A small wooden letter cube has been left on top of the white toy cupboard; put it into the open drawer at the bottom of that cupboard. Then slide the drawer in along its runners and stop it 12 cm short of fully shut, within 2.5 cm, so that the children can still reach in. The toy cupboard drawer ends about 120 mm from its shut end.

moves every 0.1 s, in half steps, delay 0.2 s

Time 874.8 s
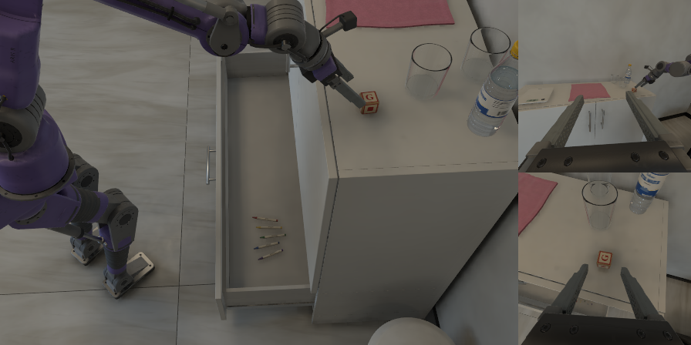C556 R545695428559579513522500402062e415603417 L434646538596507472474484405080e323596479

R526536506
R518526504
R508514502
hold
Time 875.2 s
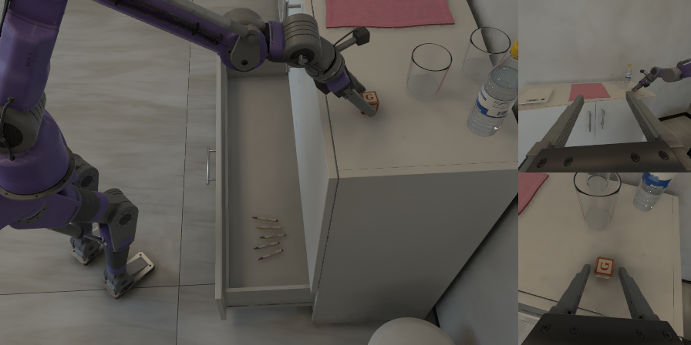C556 R551704430559579513522500402048e423608418 L434646538596507472474484405080e323596479

hold
R500498500500500500460
R500500500500500500460
R500500500500500500466
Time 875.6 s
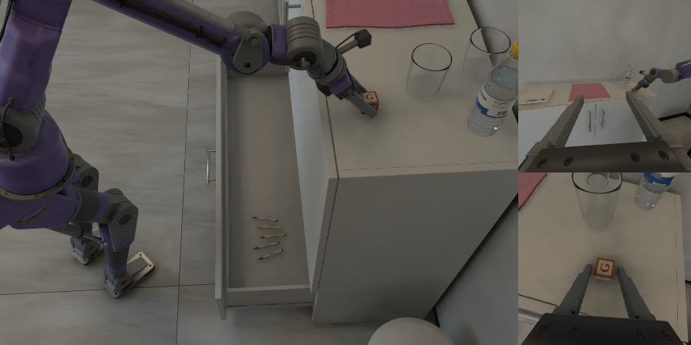C556 R551704430559579513522500402034e423608418 L434646538596507472474484405080e323596479

hold
R494490504500496500500
R482470509503490499500
R463460520504484497500
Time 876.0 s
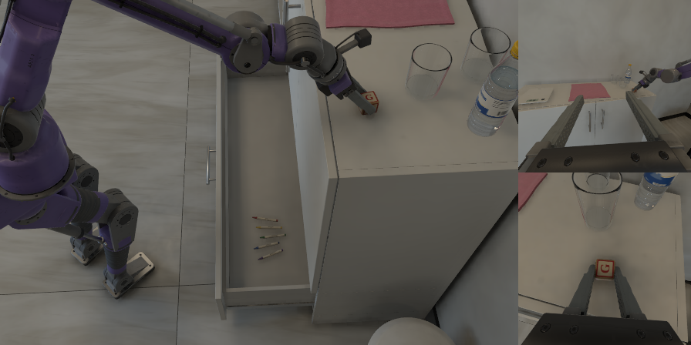C556 R551703430559579514523500403033e423608418 L434646538596507472474484405080e323596479

R446466533504482497500
R452480534504486497500
R478494518
R496500503
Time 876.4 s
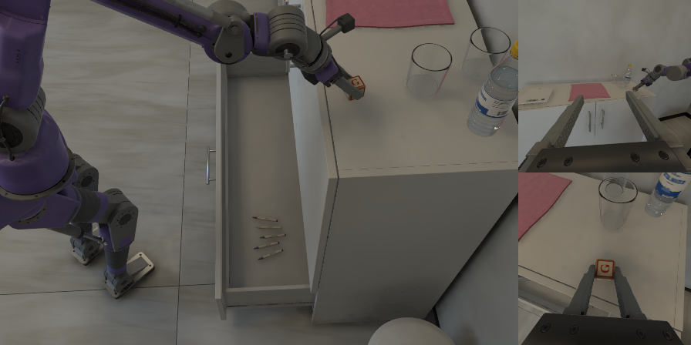C556 R541696436559578522534502406033e413603418 L434646538596507472474484405080e323596479

hold
R500500500
R486498511500496500500
R463494531502490501500
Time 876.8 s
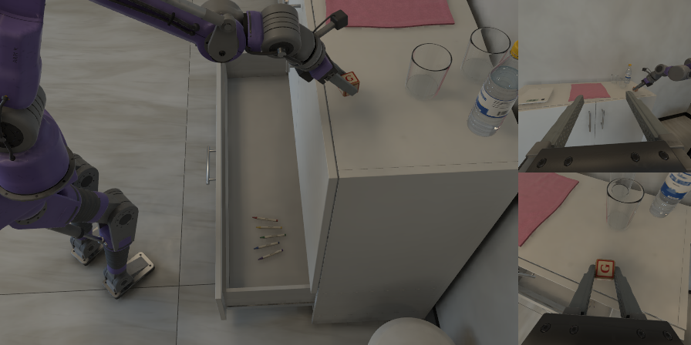C556 R541696436559578523535502406033e413602418 L434646538596507472474484405080e323596479

R440494549503486499500
R425498561503484499500
R421506566503484499500
R425520570500482500500
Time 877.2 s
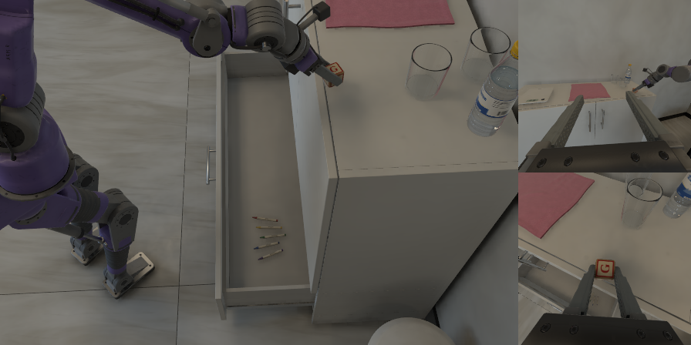C556 R529695446556577529543503410033e404599419 L434646538596507472474484405080e323596479

R434534570500482500500
R445550571502484501500
R455562569502484501500
R463570566500484500500
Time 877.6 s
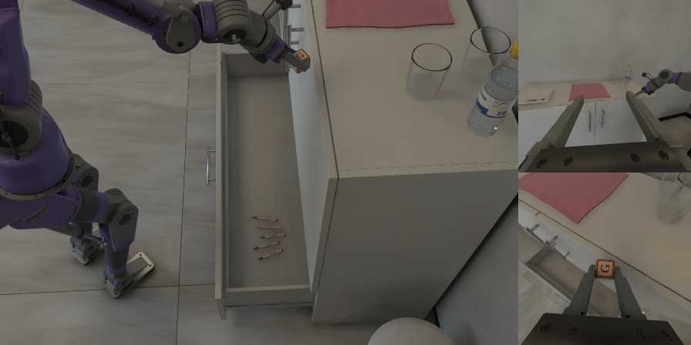C556 R514702461553577537554503416033e400598420 L434646538596507472474484405080e323596479

R468574565499486502500
R472578562499486502500
R475580559499486502500
R478580558499488502500
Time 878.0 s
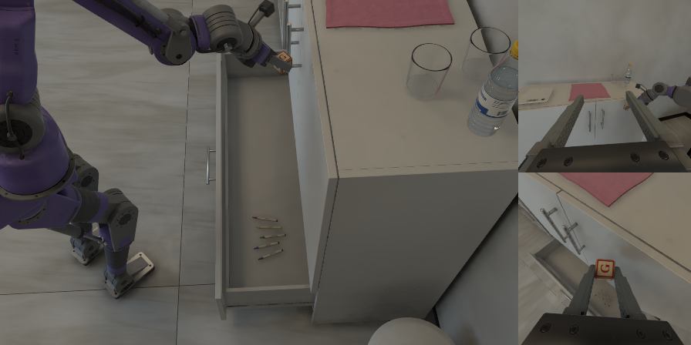C556 R507719475549577542563503422033e410603426 L434646538596507472474484405080e323596479

R479582556499488502500
R480584555497488501500
R481586551497490501500
R483588547497492501500
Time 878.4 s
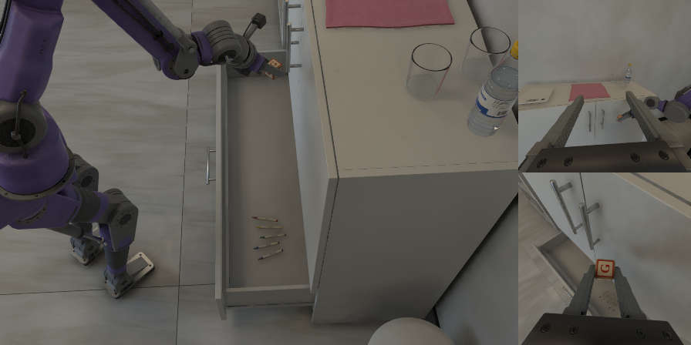C556 R502737488544577546570502429033e424613436 L434646538596507472474484405080e323596479

R485590544497492501500
R488592539497494501500
R491586527497498501500
R494572517496500500500
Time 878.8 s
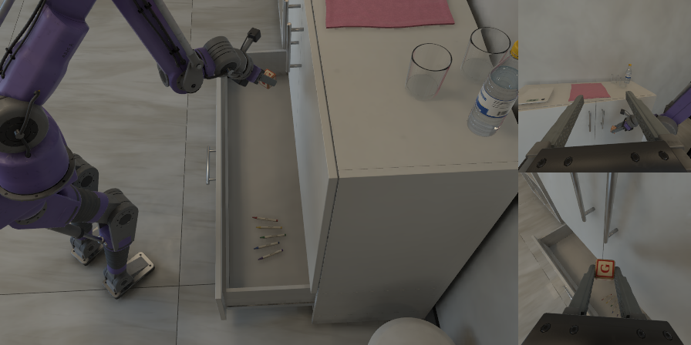C556 R499757498542578547574501432033e434629447 L434646538596507472474484405080e323596479

R496548507
R499522502
hold
hold
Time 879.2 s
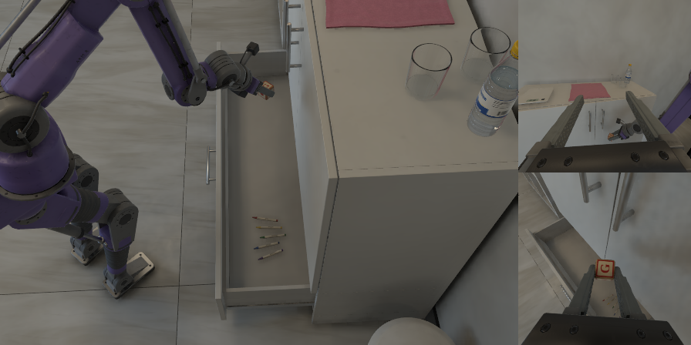C556 R498768500542579545574500432033e439638452 L434646538596507472474484405080e323596479

hold
R500502500 L500502500
R498510499e496508498 L500510500e498510499
R496518498e491518496 L498520499e497520496
R497526496e487526491 L497528496e496532496
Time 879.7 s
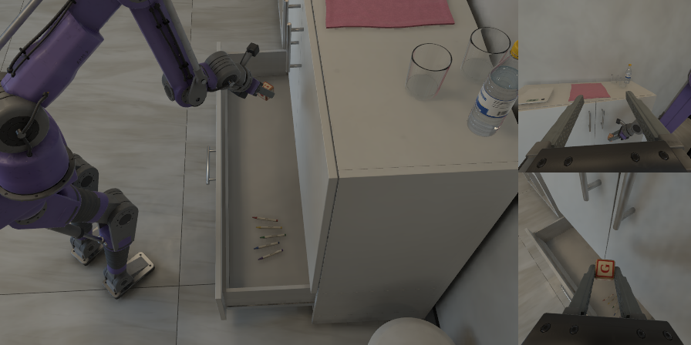C556 R498769500542579545574500432033e439639452 L434647538596507472474484405080e323596479

R499530497e485532490 L497530496500500500500e496538496
R500538500e487538491 L500536500e497544496
R501546503e489544495 L501546503e500546500
R502548501e493546496 L502548501e501544503
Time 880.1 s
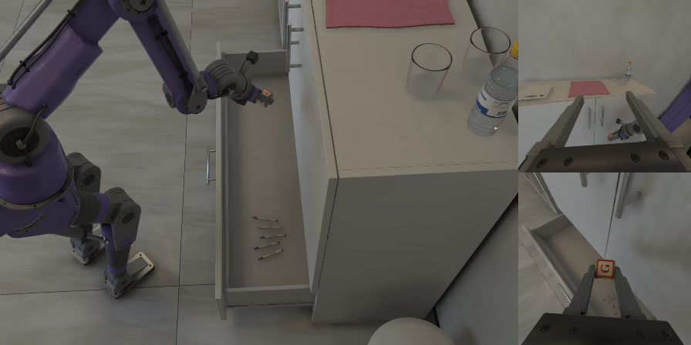C556 R497777499542579545574500432033e436646450 L433654537596507472474484405080e322604479

R502542501e493540496 L502542501e500542500
R502534501e491534496 L502534501e499538497
R500532500e491532496 L500534500e499538497
R500536500e495536497 L500538500e498538499
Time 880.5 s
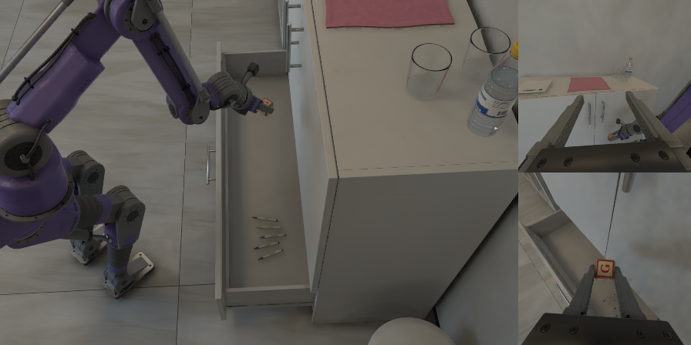C556 R497787500542579545574500432033e435656449 L434664538596507472474484405080e322613479

R502538501e495538497 L500536500e500538500
R502536501e495536497 L502534501e498538499
R500538500e496538498 L500540500e500540500
R500542500e498542499 L500544500e502542501
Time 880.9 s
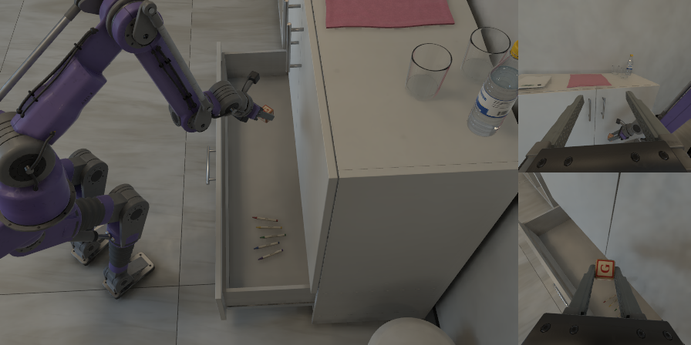C556 R498795500542579545574500432033e434664448 L434672538596507472474484405080e322622479

R500546500e499544502 L499544502e502542501
R500542500e499540502 L501542503e502540501
R502540501e497538501 L502540501e502538501
R502534501e497534501 L500536500e501538498
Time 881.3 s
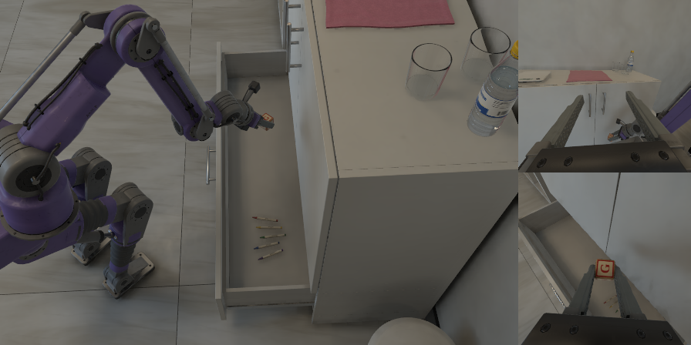C556 R498804500542579545574500432033e434673448 L434682538596507472474484405080e322631479

R500538500e497536501 L500538500e499540497
R500540500e499538502 L500540500e500540500
R500538500e499536502 L502538501e501540498
R500538500e497534501 L502538501e501542498
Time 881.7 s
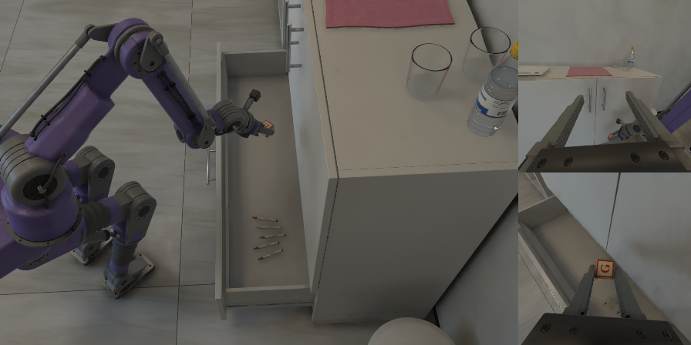C556 R498813500542579545574500432033e434682449 L434690538596507472474484405080e323639479

R500536500e499534502 L500536500e499540497
R502538501e499536502 L500538500e499540497
R502536501e499534502 L499536502e499540497
R500536500e499534502 L499536502e499540497
